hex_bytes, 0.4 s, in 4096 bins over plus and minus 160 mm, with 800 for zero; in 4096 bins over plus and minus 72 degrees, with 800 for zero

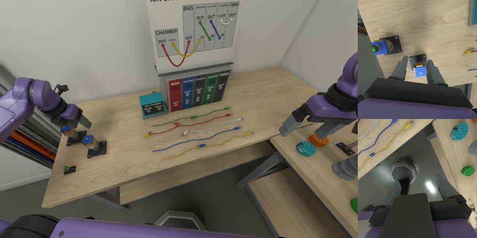R 367 333 227, 0 100 0, 100 0 -8, 94. L -416 456 350, 2 98 19, 100 -1 -5, 49. Base. Camera 603, 0 77 64, 100 0 0

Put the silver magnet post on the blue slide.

800800800800800800000A9A67B8786EB9A0AC479D800800800
